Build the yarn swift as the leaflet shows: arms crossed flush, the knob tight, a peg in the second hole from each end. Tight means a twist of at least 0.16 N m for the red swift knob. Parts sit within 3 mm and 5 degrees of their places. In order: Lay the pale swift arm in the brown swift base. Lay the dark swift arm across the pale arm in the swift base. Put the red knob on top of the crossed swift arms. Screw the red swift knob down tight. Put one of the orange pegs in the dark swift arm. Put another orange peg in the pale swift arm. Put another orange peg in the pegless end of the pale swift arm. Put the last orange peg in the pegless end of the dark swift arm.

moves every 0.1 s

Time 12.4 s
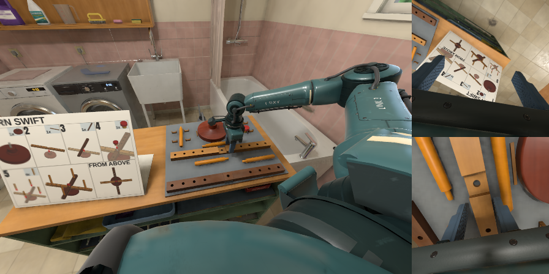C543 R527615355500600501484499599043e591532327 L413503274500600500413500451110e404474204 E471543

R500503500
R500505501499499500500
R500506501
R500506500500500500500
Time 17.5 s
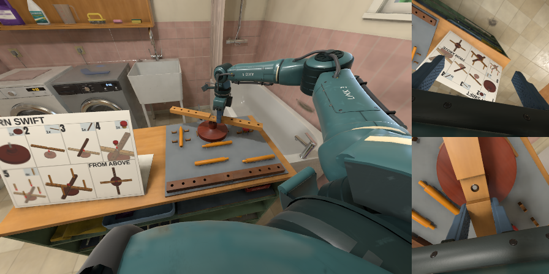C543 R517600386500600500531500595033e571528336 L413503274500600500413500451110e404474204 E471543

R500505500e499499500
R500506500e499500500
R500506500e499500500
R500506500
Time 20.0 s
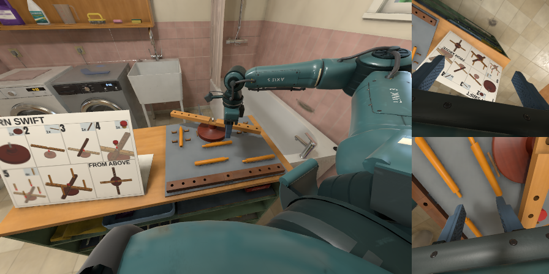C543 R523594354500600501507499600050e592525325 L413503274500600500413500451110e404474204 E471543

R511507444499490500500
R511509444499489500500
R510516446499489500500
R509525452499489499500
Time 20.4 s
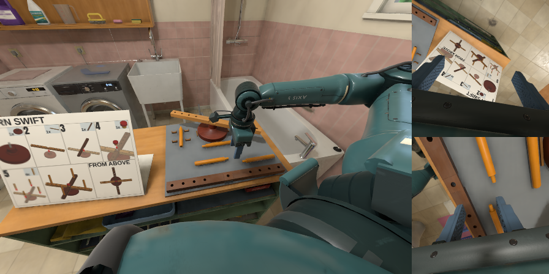C543 R527596334500600501494499600050e601530318 L413503274500600500413500451110e404474204 E471543

R507532462499490499500
R504533478499493500500
R502526492
R500514499
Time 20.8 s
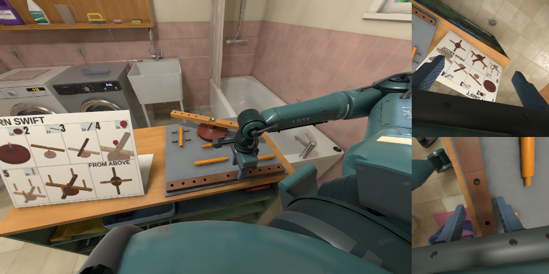C543 R530610321500600500482500598050e602534318 L413503274500600500413500451110e404474204 E471543

R500504500500500500500
hold
hold
R500509501
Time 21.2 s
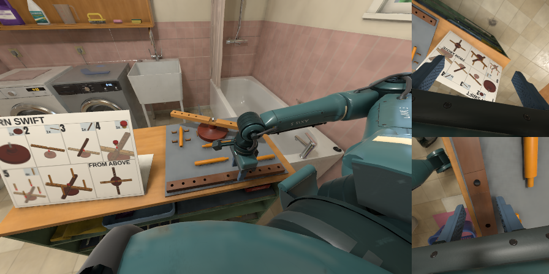C543 R530611321500600500482500598050e602535318 L413503274500600500413500451110e404474204 E471543

R500517501500499500500
R500521501e496510504 Le500500499
R500518501
R500511501
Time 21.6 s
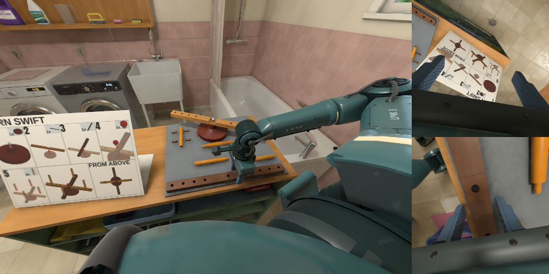C543 R530619321500600500481500598050e600538320 L413503274500600500413500451110e404474204 E471543

R500504500
hold
hold
R500499500500500500472
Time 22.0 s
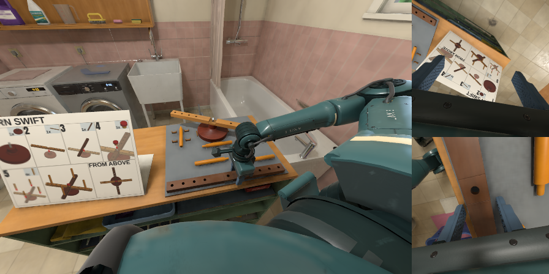C543 R530620321500600500481500598050e600538320 L413503274500600500413500451110e405474204 E471543

hold
hold
hold
hold
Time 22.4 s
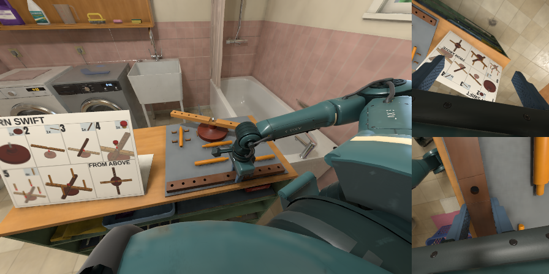C543 R530620321500600500481500598033e600538320 L413503274500600500413500451110e405474204 E471543

hold
R500499500
R500492500
R500483500
R500478500
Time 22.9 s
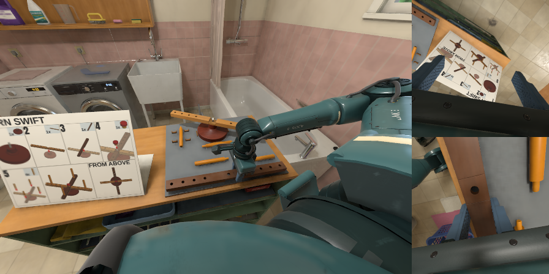C543 R530615321500600500481500598033e601537319 L413503274500600500413500451110e404474204 E471543

R500478500
R500486500
R500494501
hold
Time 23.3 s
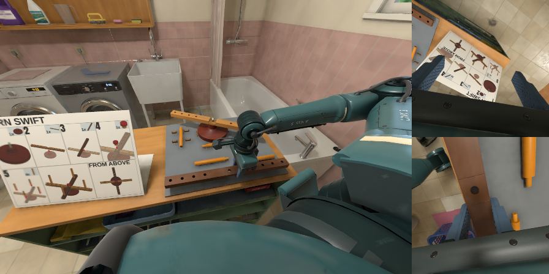C543 R530610321501600500481500598033e602536318 L413503274500600500413500451110e405474204 E471543

hold
R500485500
R499469501500499501500
R498458508500494501500
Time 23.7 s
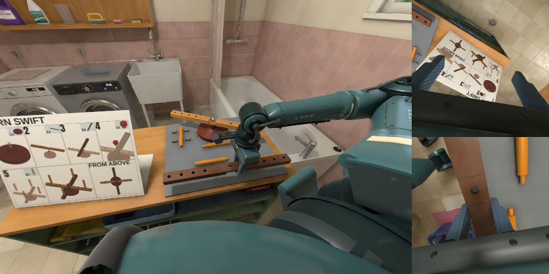C543 R530602322500600500480500598033e604535316 L413503274500600500413500451110e404474204 E471543

R496458517500488500500
R493466530500484500500
R490476541500483500500e486487512
R489485547500482500500e482488515
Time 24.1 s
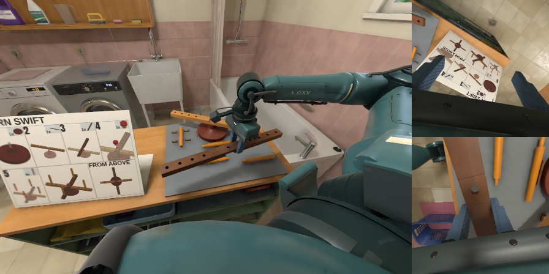C543 R527590335500600500458500591033e601531318 L413503274500600500413500451110e404474204 E471543

R488490551500482500500e478488517
R488494551500483500500
R487495553501483500500
R487497553501483500500
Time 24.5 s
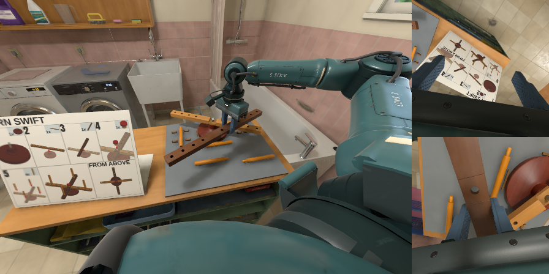C543 R522587354500600499438501579033e591527326 L413503274500600500413500451110e405474204 E471543

R487498553501483500500
R487500553501483500500
R487501553501482501500
R487503552501482501500e462501516
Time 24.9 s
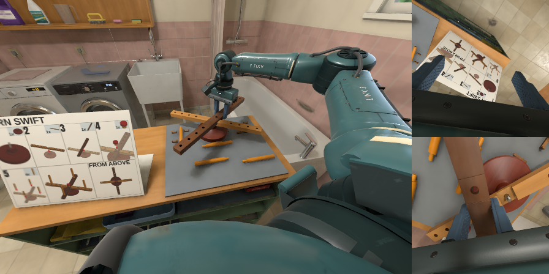C543 R516587379499600499419500558033e578527333 L413503274500600500413500451110e405474204 E471543

R488505550501482500500e460503514
R489510544501481500500e459506513
R491516535501482500500
R496522522501488500500
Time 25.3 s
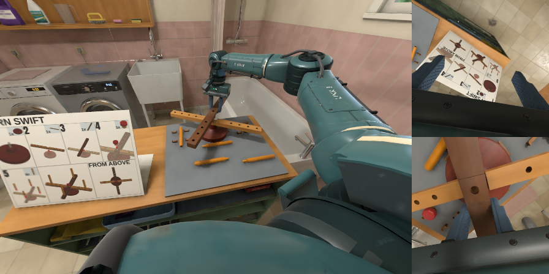C543 R512592395499600500406500535033e562529338 L413503274500600500413500451110e405474204 E471543

R499524510500494500500
R500517503500497500500
R500506500
hold
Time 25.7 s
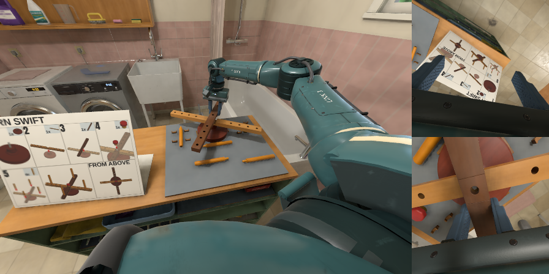C543 R512597397499600500405500531033e559533339 L413503274500600500413500451110e405474204 E471543

hold
hold
R501502500498500498500
R501504499496500497500
R501505498
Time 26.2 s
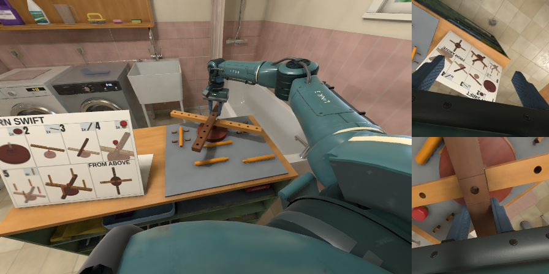C543 R512598397502600497405502532033e556533339 L413503274500600500413500451110e405474204 E471543

R500504499499500499500
R501503500
R499502501
R499502500
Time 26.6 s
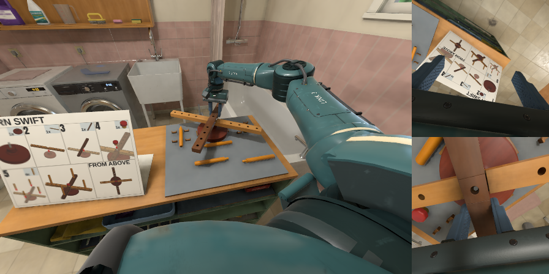C543 R512600397503600496405504532033e555534339 L413503274500600500413500451110e404474204 E471543

R500503499
R501505499
R501504499
R500503499
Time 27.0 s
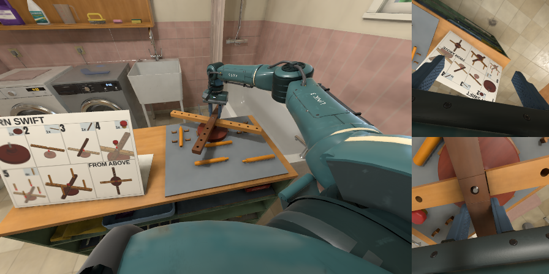C543 R513602397503600496405504532033e556535339 L413503274500600500413500451110e405474204 E471543

R500501500
R500501501
R500501501
R500502500501500501500
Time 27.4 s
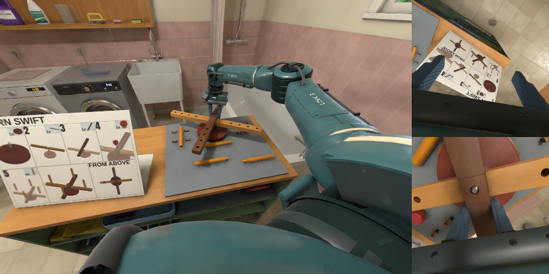C543 R512602397503600496405504532033e555535340 L413503274500600500413500451110e405474204 E471543

R500503499502500501500
R500504499503500501500
R500505500502500501500
R500503500501500501500
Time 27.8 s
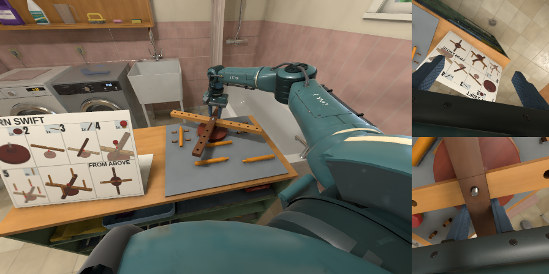C543 R512604397501600500405501532033e558536339 L413503274500600500413500451110e405474204 E471543

hold
hold
R501501500500500500517
hold
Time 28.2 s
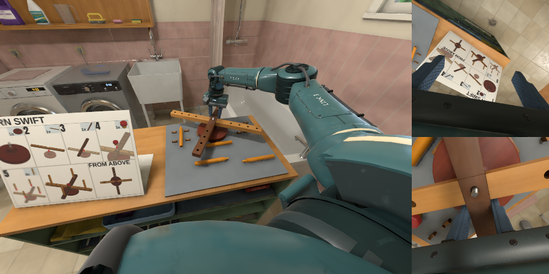C543 R512604397500600500405500532034e558536339 L413503274500600500413500451110e405474204 E471543

hold
hold
R499497500
R499486500
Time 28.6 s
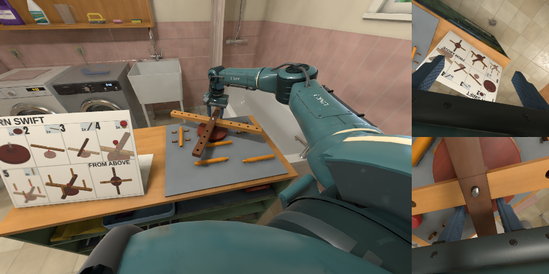C543 R513604397501600500405500532050e558536339 L413503274500600500413500451110e405474204 E471543

R501473500500501500500
R509469498500505500500
R519472497500509500500
R532484495500513500500
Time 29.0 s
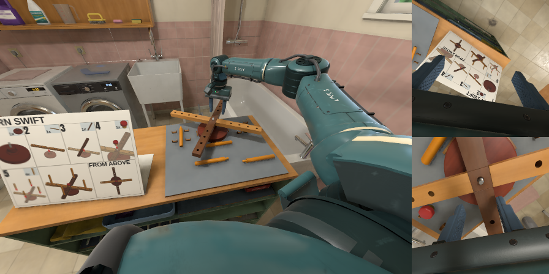C543 R516593396501600500407500538050e563531338 L413503274500600500413500451110e405474204 E471543

R543494493500516500500
R549502491500516500500
R550504491500516500500
R549509491500516500500e537501483
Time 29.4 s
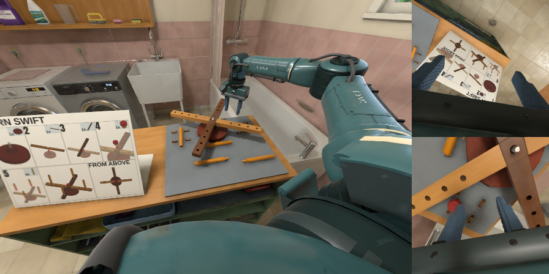C543 R532592393500600501417500555050e580531333 L413503274500600500413500451110e404474204 E471543

R547515491500515500500
R540525493500514500500
R531534496499512500500
R517535498499508500500
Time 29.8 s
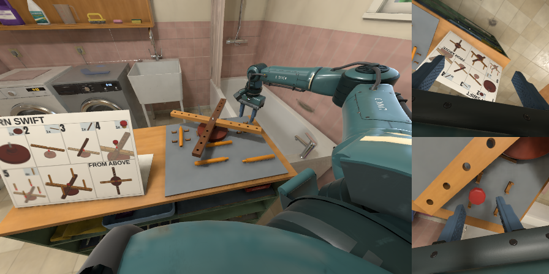C543 R550600390500600501431500572050e590534327 L413503274500600500413500451110e404474204 E471543

R506529499500504500500
R501517499
hold
hold
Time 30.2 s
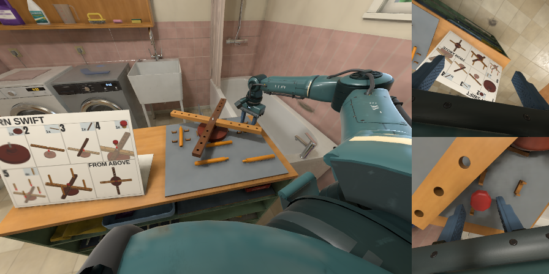C543 R553610389500600500435500576050e591536327 L413503274500600500413500451110e405474204 E471543

hold
R500499500500504500500
R500499500500509500500
R500498500500511500500
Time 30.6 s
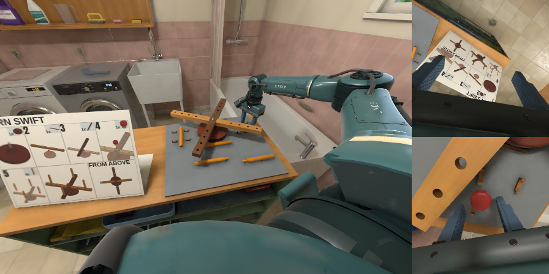C543 R553610389500600500441500581050e591536327 L413503274500600500413500451110e405474204 E471543

R500499500500511500500
R499499500500510500500
R499500500500510500500
R500504500500509500500
